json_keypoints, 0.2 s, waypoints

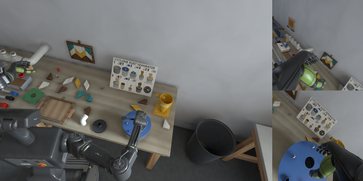R 276 -582 213, 3 -1 -100, 99 -16 3, 67, tips 15 6 125, 21 88 126, 4 88 125, -12 89 122, -28 91 109. L 430 101 545, 61 -61 -50, -71 -70 -2, 65, tips 15 -7 125, 21 -88 125, 4 -86 125, -12 -88 122, -27 -86 109. Base. Camera -286 -496 1314, 60 -5 -80, 1 -100 7
{"right": {"points": [273.1, -581.6, 332.8, 233.1, -575.5, 211.6, 319.3, -589.2, 214.0], "thumb": [14.9, 5.7, 124.8], "index": [20.9, 88.1, 125.7], "middle": [4.0, 88.0, 125.2], "ring": [-12.4, 89.1, 121.7], "little": [-27.6, 90.5, 108.6]}, "left": {"points": [356.1, 174.2, 604.1, 399.3, 70.8, 543.6, 460.3, 130.5, 545.4], "thumb": [15.3, -6.5, 124.8], "index": [20.9, -87.8, 125.5], "middle": [4.1, -86.0, 125.3], "ring": [-12.4, -88.3, 121.5], "little": [-27.2, -85.9, 109.3]}, "base": [0.0, 0.0, 0.000]}

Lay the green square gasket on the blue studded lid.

{"right": {"points": [272.4, -580.0, 332.8, 233.2, -575.3, 211.4, 319.5, -588.8, 214.4], "thumb": [15.4, 5.4, 124.9], "index": [20.9, 87.8, 125.7], "middle": [4.0, 88.2, 125.2], "ring": [-12.5, 89.3, 121.7], "little": [-27.5, 91.2, 108.4]}, "left": {"points": [392.9, 205.9, 551.9, 434.0, 119.4, 470.0, 484.6, 177.5, 470.4], "thumb": [15.3, -10.4, 124.8], "index": [20.9, -82.2, 125.5], "middle": [4.1, -82.1, 125.3], "ring": [-12.4, -83.3, 121.5], "little": [-27.7, -85.0, 109.3]}, "base": [-0.2, -0.1, 0.000]}
